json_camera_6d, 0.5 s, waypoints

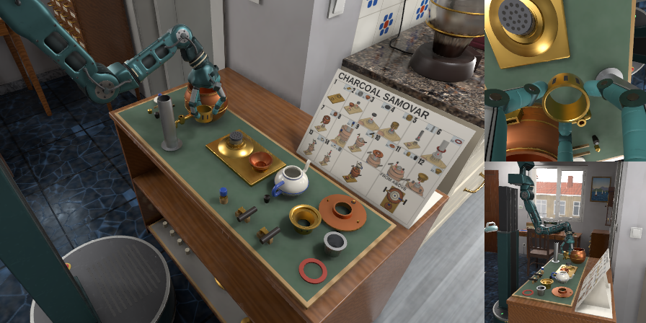R -126 -169 1150, -6 81 58, -100 -5 -4, 53, tips 0 -34 152, 31 18 152, -31 18 152. Base. Camera 778, 0 -74 -67
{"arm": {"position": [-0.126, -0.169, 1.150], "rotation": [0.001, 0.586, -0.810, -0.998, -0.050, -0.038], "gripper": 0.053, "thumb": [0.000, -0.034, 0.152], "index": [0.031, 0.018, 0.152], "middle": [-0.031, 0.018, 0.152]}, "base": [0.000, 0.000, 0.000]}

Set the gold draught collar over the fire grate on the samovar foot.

{"arm": {"position": [-0.030, -0.126, 1.118], "rotation": [-0.019, 0.665, -0.747, -1.000, -0.014, 0.014], "gripper": 0.039, "thumb": [0.000, -0.020, 0.148], "index": [0.012, 0.006, 0.145], "middle": [-0.014, 0.007, 0.145]}, "base": [0.000, 0.000, 0.000]}
